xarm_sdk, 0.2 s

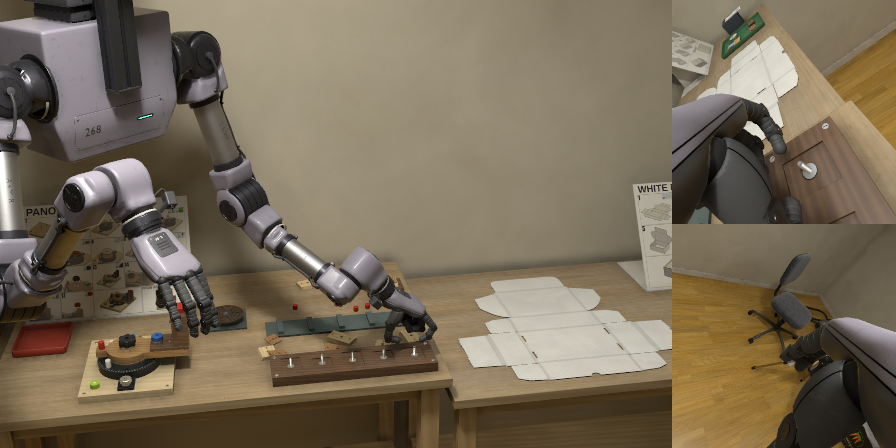R 488 -203 1243, 0 0 -100, 100 0 0, 96, tips 15 -12 123, 26 105 124, 5 106 125, -16 106 122, -40 102 103. L 464 433 884, 0 0 -100, -61 -80 0, 25, tips 15 -19 109, 23 -75 109, 5 -43 74, -11 -40 66, -27 -37 59. Base. Camera 1451 -933 1879, -61 69 -38, 76 65 -2
right.set_servo_cartesian([488.2, -203.3, 1242.7, 179.9, -0.1, 90.0])
right.set_gripper_position(850)
right.move_thumb(15.0, -12.0, 123.1)
right.move_index(25.9, 105.4, 124.4)
right.move_middle(5.0, 106.2, 125.3)
right.move_ring(-16.1, 106.2, 121.7)
right.move_little(-39.7, 102.0, 103.2)
left.set_servo_cartesian([464.4, 433.4, 883.9, -179.8, 0.2, -37.2])
left.set_gripper_position(222)
left.move_thumb(15.3, -18.9, 108.5)
left.move_index(23.4, -74.5, 109.5)
left.move_middle(5.0, -43.3, 73.9)
left.move_ring(-11.3, -40.4, 66.0)
left.move_little(-27.0, -37.5, 59.4)
base.move(0.0, 0.0, 0.0)

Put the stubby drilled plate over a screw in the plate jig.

right.set_servo_cartesian([488.0, -203.2, 1242.6, 179.9, 0.0, 90.0])
left.set_servo_cartesian([431.5, 435.4, 883.9, -179.8, 0.2, -44.2])
left.set_gripper_position(245)
left.move_thumb(15.4, -16.0, 108.8)
left.move_index(23.5, -75.8, 109.4)
left.move_middle(5.0, -43.2, 73.3)
left.move_ring(-11.4, -40.2, 65.2)
left.move_little(-27.1, -37.7, 59.1)
base.move(0.0, -0.1, 0.0)
